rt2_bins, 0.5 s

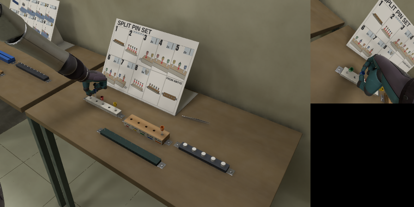R 580 442 56, 5 2 -100, 96 26 6, 2, tips 18 34 106, 19 57 109, 6 44 69, -10 40 62, -21 40 56. Base. Camera 181 -442 725, 50 62 -61, 78 -63 0

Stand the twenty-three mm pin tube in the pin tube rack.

0 144 60 151 127 129 128 255 128 128 128 128 128 128 128 128 125 128 129 126 127 128 126 128 128 128
